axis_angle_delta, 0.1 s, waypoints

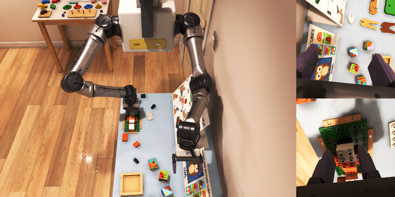R 305 -110 61, 0 0 -100, -1 100 0, 44. L 794 162 307, 57 0 -82, 0 -100 0, 94. Base. Camera 1211 20 1285, -64 -2 -77, 0 100 -2

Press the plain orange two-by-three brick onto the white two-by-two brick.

right position: 2.6 -0.6 1.4; rotation: 0.55 0.33 -0.76 0.7
left position: 0.0 0.0 0.0
base: 0.0 0.0 0.0
